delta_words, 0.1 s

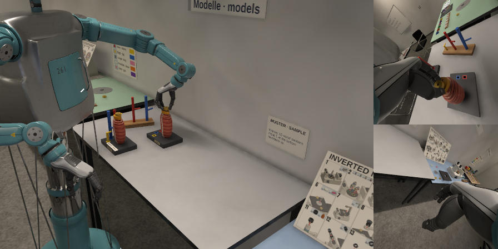R -301 574 777, 1 100 0, 97 -1 -25, 65, tips 15 7 125, 21 87 126, 4 87 125. L -99 559 1462, 0 100 0, 97 0 -24, 20, tips 15 -28 125, 21 -63 126, 4 -63 125. Base. Camera 750, 0 41 91, 100 0 0

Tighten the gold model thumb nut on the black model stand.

R right 0 close 1t500501500i500499500m500500500 L down 1 near 1 cw 10 close 15t499493498i500506498m500501500 B500500500
